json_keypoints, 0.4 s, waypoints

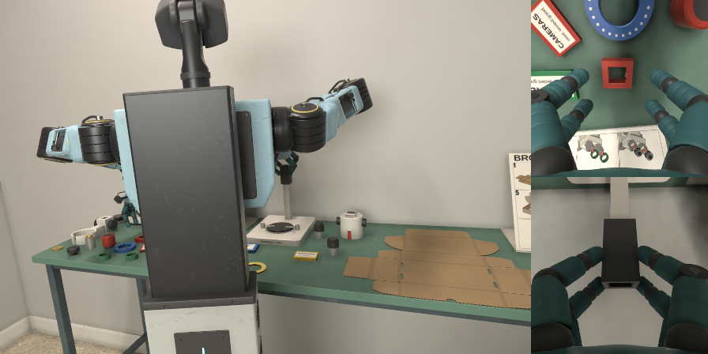R 595 -202 1002, 57 -20 -79, 34 94 1, 29, tips 19 -22 130, 19 24 131, -19 24 130, -19 -22 130. L 519 351 849, 0 0 -100, 45 89 0, 60, tips 19 38 131, 19 -38 131, -19 -38 131, -19 38 131. Base. Camera -794 -157 1262, 98 2 -20, 1 -100 -7
{"right": {"points": [526.3, -177.6, 1097.2, 586.9, -224.6, 1001.7, 603.4, -178.5, 1002.0], "thumb": [18.6, -21.6, 130.3], "index": [18.6, 23.6, 130.8], "middle": [-18.6, 23.5, 130.5], "ring": [-18.6, -21.7, 130.5]}, "left": {"points": [519.4, 351.0, 968.7, 537.3, 386.5, 848.7, 501.3, 315.6, 848.7], "thumb": [18.6, 37.7, 130.9], "index": [18.6, -38.0, 131.1], "middle": [-18.6, -37.8, 131.1], "ring": [-18.6, 37.7, 131.0]}, "base": [0.0, 0.0, 0.000]}

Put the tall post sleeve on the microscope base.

{"right": {"points": [526.0, -177.8, 1011.0, 589.1, -217.7, 915.5, 600.6, -185.6, 915.8], "thumb": [18.6, -9.6, 126.7], "index": [18.6, 3.4, 124.1], "middle": [-18.6, 4.3, 123.9], "ring": [-18.6, -3.7, 124.0]}, "left": {"points": [519.3, 350.8, 968.8, 537.3, 386.6, 848.8, 501.0, 315.2, 848.8], "thumb": [18.6, 37.9, 130.9], "index": [18.6, -38.4, 131.2], "middle": [-18.6, -38.2, 131.2], "ring": [-18.6, 38.1, 131.0]}, "base": [-0.1, 0.0, 0.000]}
